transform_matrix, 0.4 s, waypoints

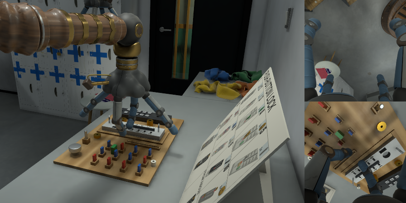R 725 -77 63, -2 1 -100, 25 97 0, 27, tips 0 -23 179, 146 0 157, 0 23 179, -146 0 157. L 489 543 284, 0 0 -100, 0 -100 0, 195, tips 0 110 179, 110 0 179, 0 -110 179, -110 0 179. Camera 839 -767 402, -5 94 -34, 100 7 3
right matrix: -0.968 0.250 -0.016 0.725 0.250 0.968 0.006 -0.077 0.016 0.002 -1.000 0.063; gripper: 0.027; thumb: 0.000 -0.023 0.179; index: 0.146 0.000 0.157; middle: 0.000 0.023 0.179; ring: -0.146 0.000 0.157
left matrix: 1.000 0.000 -0.002 0.489 0.000 -1.000 0.000 0.543 -0.002 0.000 -1.000 0.284; gripper: 0.195; thumb: 0.000 0.110 0.179; index: 0.110 0.000 0.179; middle: 0.000 -0.110 0.179; ring: -0.110 0.000 0.179

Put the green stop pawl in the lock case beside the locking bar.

right matrix: -0.971 0.241 -0.006 0.701 0.241 0.971 -0.001 -0.137 0.006 -0.002 -1.000 0.059; thumb: 0.000 -0.024 0.179; ring: -0.145 0.000 0.158
left matrix: 1.000 0.000 -0.002 0.489 0.000 -1.000 0.001 0.543 -0.002 -0.001 -1.000 0.284
